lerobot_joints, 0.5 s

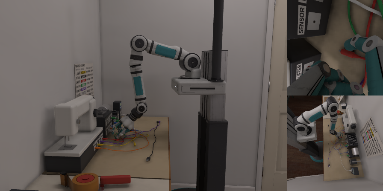R joints -8 64 124 11 -50 -137, 543 33 46, 67 -5 -74, -51 69 -51, 42, tips 0 24 113, 36 -12 147, -15 -18 82, -22 31 147, -27 -9 146. Torso joints 814. Base. Camera 384 1657 561, -1 -99 -15, -100 1 0
{"j1.pos": -8.3, "j2.pos": 64.4, "j3.pos": 123.8, "j4.pos": 11.1, "j5.pos": -50.4, "j6.pos": -136.9, "grip.pos": 26, "thumb_x.pos": 0.0, "thumb_y.pos": 24.2, "thumb_z.pos": 113.4, "index_x.pos": 36.4, "index_y.pos": -12.1, "index_z.pos": 146.8, "middle_x.pos": -15.4, "middle_y.pos": -18.2, "middle_z.pos": 81.6, "ring_x.pos": -22.5, "ring_y.pos": 31.2, "ring_z.pos": 146.5, "little_x.pos": -26.7, "little_y.pos": -8.9, "little_z.pos": 146.2, "t1.pos": 813.8, "forward.pos": 0.0, "left.pos": 0.0, "turn_left.pos": 0.0}

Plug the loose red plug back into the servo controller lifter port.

{"j1.pos": -6.5, "j2.pos": 64.4, "j3.pos": 124.8, "j4.pos": 7.1, "j5.pos": -51.3, "j6.pos": -142.1, "grip.pos": 27, "thumb_x.pos": 0.0, "thumb_y.pos": 28.3, "thumb_z.pos": 106.7, "index_x.pos": 36.2, "index_y.pos": -11.8, "index_z.pos": 146.4, "middle_x.pos": -12.0, "middle_y.pos": -16.8, "middle_z.pos": 93.3, "ring_x.pos": -22.7, "ring_y.pos": 30.9, "ring_z.pos": 146.4, "little_x.pos": -26.8, "little_y.pos": -9.0, "little_z.pos": 146.3, "t1.pos": 813.8, "forward.pos": -0.1, "left.pos": 0.0, "turn_left.pos": 0.0}
